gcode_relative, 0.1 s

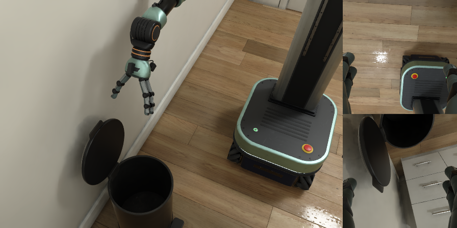R 541 -505 668, 56 3 -83, 15 98 14, 126, tips 0 -75 146, 12 74 147, -12 74 147. L 432 237 650, 0 0 -100, 0 -100 0, 126, tips 0 75 145, 12 -74 147, -12 -74 147. Camera 1125 -90 1499, -56 -26 -78, -43 90 1

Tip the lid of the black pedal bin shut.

T1 G91 G1 X17.3 Y2.4 Z3.8 A0.2 B-2.6 C-0.6 S126.1
